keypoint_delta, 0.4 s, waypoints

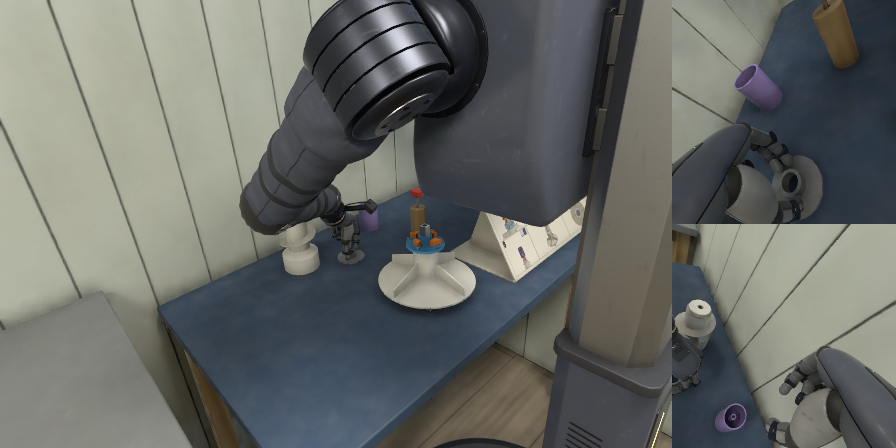R 68 264 1122, 0 100 0, -97 0 25, 16, tips 15 25 124, 15 70 125, 6 43 74, -10 40 66, -22 39 60. L -23 566 981, 0 100 0, -27 0 -96, 35, tips 15 -23 124, 23 -72 125, 6 -72 125, -10 -40 66, -21 -39 60. Base. Camera 587, -5 44 90, 99 11 0

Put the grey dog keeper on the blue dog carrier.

R500500499505500499496500501t500499500i500500500m500500500r500500499l501501499 L500502498503500512497500488t500495500i500507500m500509500r500500501l500500500 B501500500
